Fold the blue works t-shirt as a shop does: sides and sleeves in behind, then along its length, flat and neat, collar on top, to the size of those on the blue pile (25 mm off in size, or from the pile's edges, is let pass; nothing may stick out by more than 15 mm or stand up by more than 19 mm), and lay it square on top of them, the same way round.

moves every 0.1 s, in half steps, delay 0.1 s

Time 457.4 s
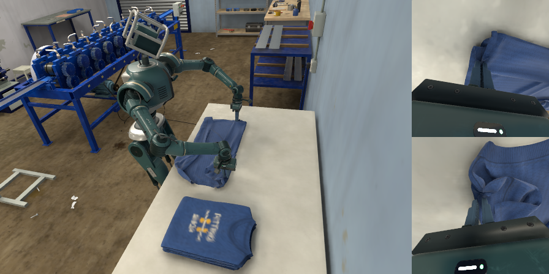C535 R509752507505599516404500527009e436675484 L536750643495598483473482406003e490668702

R488502455
R490500453
R490500453
R491500451
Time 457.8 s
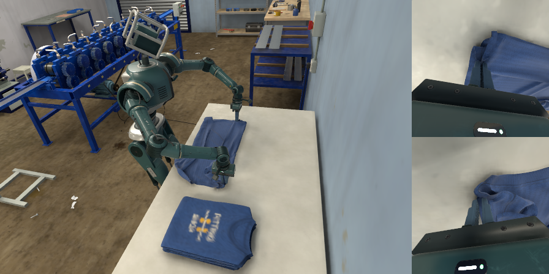C535 R507752497505599516404500527009e433675482 L536750643495598483473482406003e490668702

R492502452502500499500
R494502456
R496500462
R497498468
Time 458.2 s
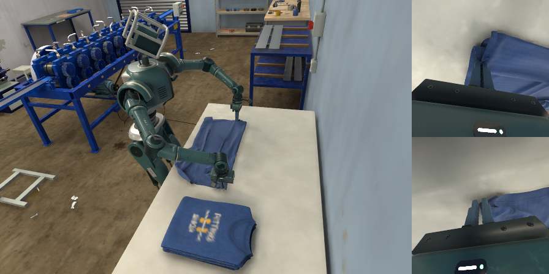C535 R505752486505598517404500527009e431674481 L536750643495598483473482406003e490668702

R498496475
R498490482
R498480487
R499472488
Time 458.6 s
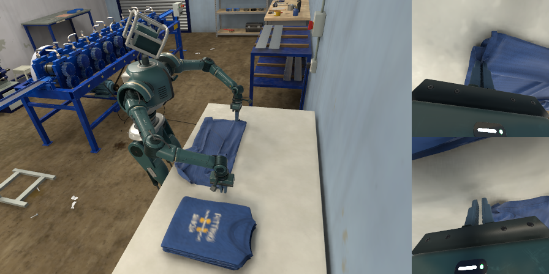C535 R504751481505598517404500527009e430674480 L536750643495598483473482406003e490668702

R499470491
R499468496
R501470497
R501482497
